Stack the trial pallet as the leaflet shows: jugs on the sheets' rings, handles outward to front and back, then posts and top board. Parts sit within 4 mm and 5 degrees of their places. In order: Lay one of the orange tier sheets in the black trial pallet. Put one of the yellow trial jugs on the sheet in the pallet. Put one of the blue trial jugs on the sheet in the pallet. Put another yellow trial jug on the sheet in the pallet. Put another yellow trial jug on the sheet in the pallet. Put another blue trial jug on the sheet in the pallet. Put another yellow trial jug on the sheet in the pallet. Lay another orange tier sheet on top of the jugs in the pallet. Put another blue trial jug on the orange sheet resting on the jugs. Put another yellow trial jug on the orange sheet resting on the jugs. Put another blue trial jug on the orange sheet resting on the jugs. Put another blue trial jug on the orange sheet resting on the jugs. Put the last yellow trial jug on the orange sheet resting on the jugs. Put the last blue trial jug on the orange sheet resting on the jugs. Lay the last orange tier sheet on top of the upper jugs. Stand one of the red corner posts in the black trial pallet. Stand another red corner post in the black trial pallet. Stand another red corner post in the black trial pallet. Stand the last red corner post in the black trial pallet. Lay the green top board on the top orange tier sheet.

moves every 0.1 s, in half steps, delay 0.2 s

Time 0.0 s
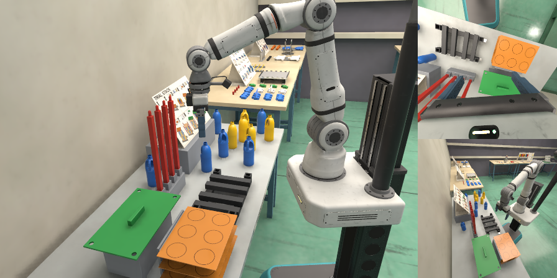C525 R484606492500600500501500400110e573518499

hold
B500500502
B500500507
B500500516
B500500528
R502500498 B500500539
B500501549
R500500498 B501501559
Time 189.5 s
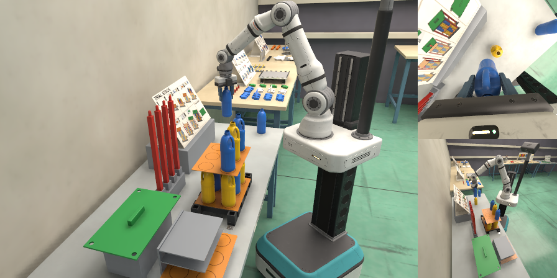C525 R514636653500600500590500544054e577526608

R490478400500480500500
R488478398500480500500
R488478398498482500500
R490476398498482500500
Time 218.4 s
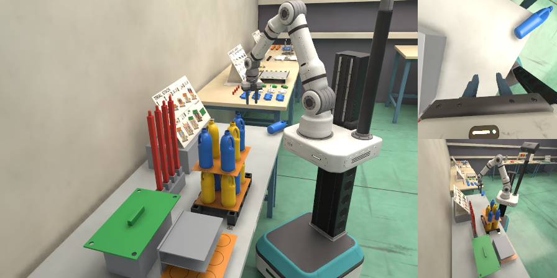C525 R548650673501600500598500519039e587526618

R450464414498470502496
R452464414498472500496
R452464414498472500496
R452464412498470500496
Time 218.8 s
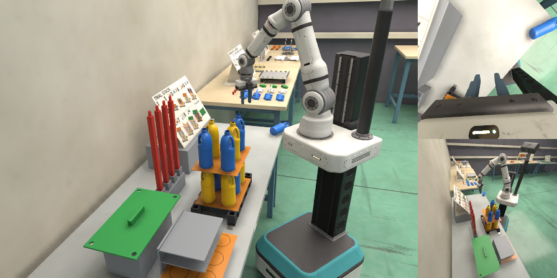C525 R540643657500600500593500537031e588523609

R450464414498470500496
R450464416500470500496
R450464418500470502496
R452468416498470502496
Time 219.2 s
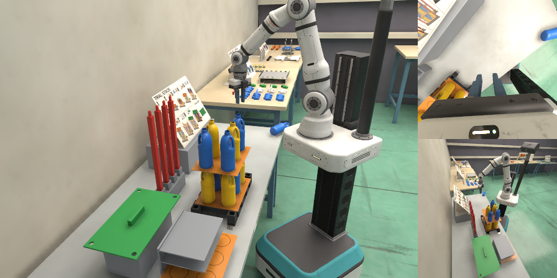C525 R529635637501600500581499558023e590520597

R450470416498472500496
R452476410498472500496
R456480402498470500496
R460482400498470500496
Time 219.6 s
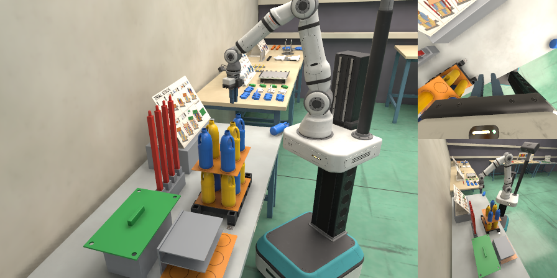C525 R520629621500600501569499572015e591519592

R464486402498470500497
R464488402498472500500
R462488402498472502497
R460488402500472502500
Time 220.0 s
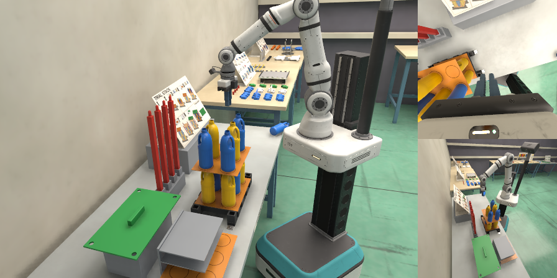C525 R512625598501600500550499587008e590519586

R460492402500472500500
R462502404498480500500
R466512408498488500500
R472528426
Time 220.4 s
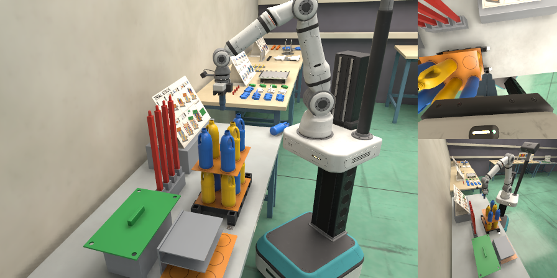C525 R505624581500600501534499594000e587519582

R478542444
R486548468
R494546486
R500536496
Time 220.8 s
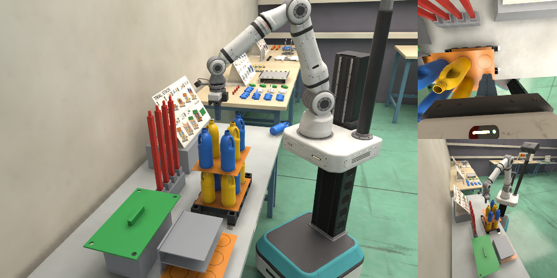C525 R500631566501600501531499595000e577523577

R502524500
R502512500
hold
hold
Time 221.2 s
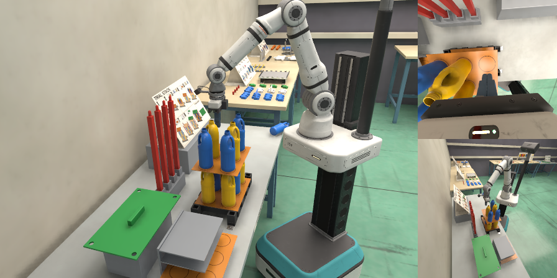C525 R500637565500600500531500595000e574524577

hold
R502500510
R508502522
R514502540
R520504554500504500500
R524504570500512500500
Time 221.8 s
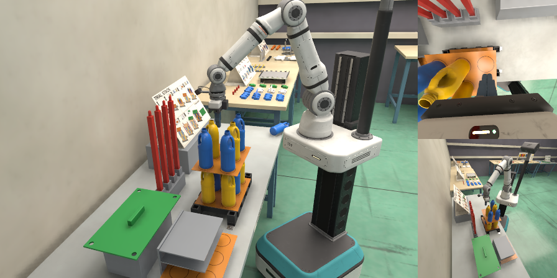C525 R500637567500600500531500595000e575524577

R528506584500522500540
R536512590500530500540
R544518590500534500540
R548522586502536500540
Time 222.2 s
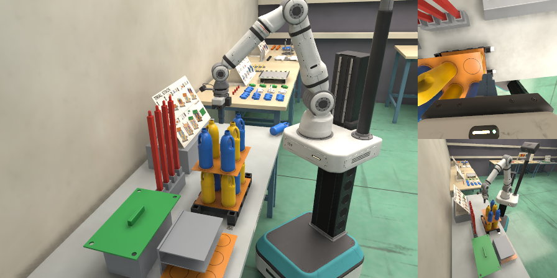C525 R505638581500600500539500592000e578522582

R550524586502538500540
R550526586502538500540
R548528588500538500540
R548528588500538500540
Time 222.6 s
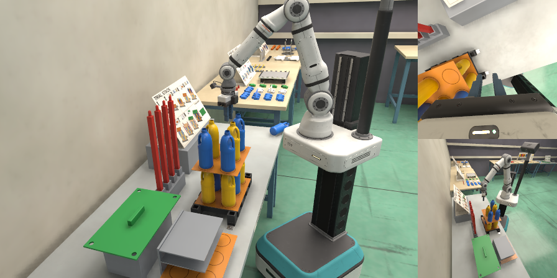C525 R514643599500600499561500579028e582521588

R550528590502538498538
R550528592502538498500
R552530592502536500500
R552530592502536500500
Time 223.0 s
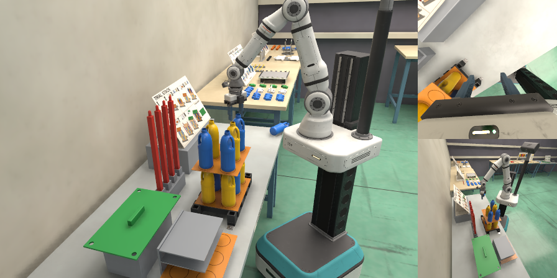C525 R524648618500600499580501560064e583521594

R552530592502538500500
R552530590502538498500
R550528592502538498500
R552526590502536500500
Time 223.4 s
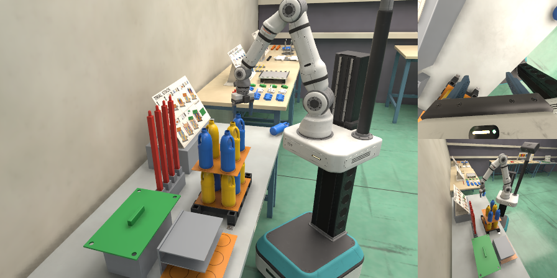C525 R536656639499600499594501533084e582524606

R552526590502538500500
R552528590500538498500
R550530592500538498500
R552530590502536500500
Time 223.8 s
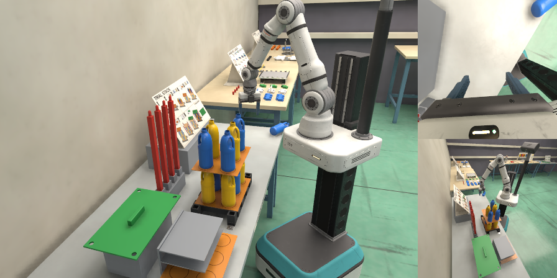C525 R546660655499600499600501510084e583526615

R558528586502536500500
R566528580502538500500
R574528576500538498500
R578528572500538498500
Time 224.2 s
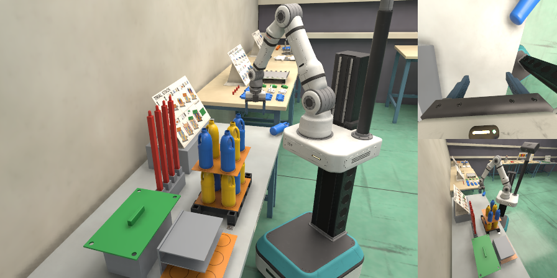C525 R557666673499600499599501483084e585532628

R578528570502536498500
R578528568502536500500
R578526570502538500500
R580526570500538500500
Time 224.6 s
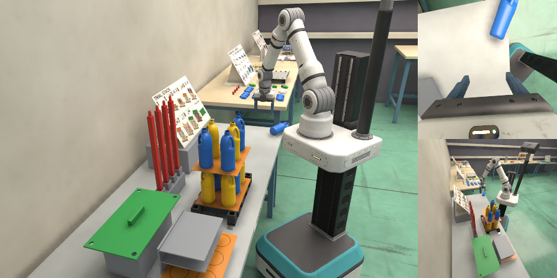C525 R572672688500600499590500457084e591537640

R578526568500536498500
R576532568502532498500
R572538564502528498500
R558552550500518500500
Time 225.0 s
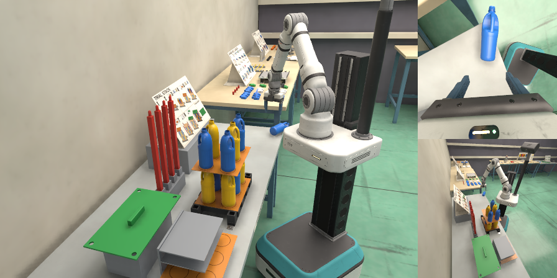C525 R589678703499600499576500435084e600544650

R538562534500508500500
R522564520
R514554514
R508540508
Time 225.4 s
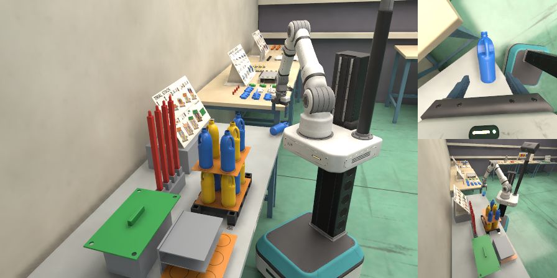C525 R601688714499600499566500425084e606554660

R504526504
R502512502
hold
hold
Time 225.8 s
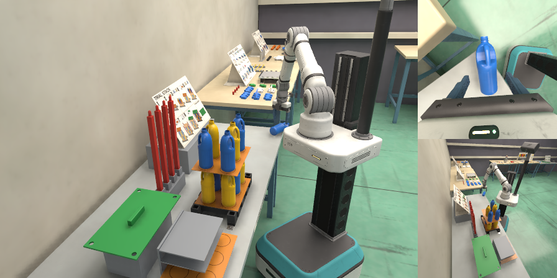C525 R603698716500600499566500425084e607561666

hold
R498506498
R498514498
R500528500
R500536500
